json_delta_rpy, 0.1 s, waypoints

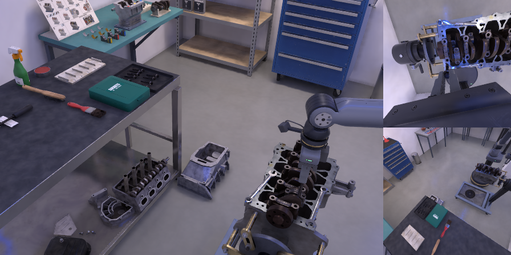R 556 182 1125, 0 0 -100, 14 -99 0, 13. Base. Camera 486 1020 1864, 37 -72 -60, -88 -47 2

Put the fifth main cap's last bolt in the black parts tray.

{"arm": {"position": {"x": 0.0, "y": 0.0, "z": 8.0}, "rotation": {"roll": 0.0, "pitch": 0.1, "yaw": -0.3}, "grip": 0.00}, "base": {"forward": 0.5, "left": -0.2, "turn_left": 0.0}}
